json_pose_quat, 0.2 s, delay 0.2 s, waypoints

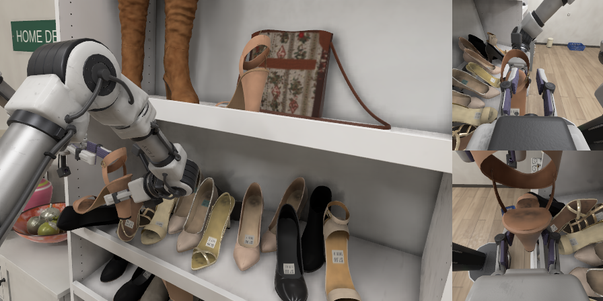R 548 -4 1308, -2 90 -44, 100 4 4, 48. L 515 31 1412, 5 -98 -17, -100 -5 0, 34. Camera 43 -607 1630, 84 49 -24, 52 -85 7
{"right": {"position": [0.548, -0.004, 1.308], "rotation": [0.370, -0.581, -0.618, -0.378], "gripper": 0.048}, "left": {"position": [0.515, 0.031, 1.412], "rotation": [0.443, 0.553, -0.529, 0.467], "gripper": 0.034}}

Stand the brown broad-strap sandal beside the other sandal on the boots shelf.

{"right": {"position": [0.547, -0.002, 1.309], "rotation": [0.370, -0.581, -0.617, -0.381], "gripper": 0.038}, "left": {"position": [0.513, 0.057, 1.419], "rotation": [0.441, 0.552, -0.531, 0.467], "gripper": 0.033}}
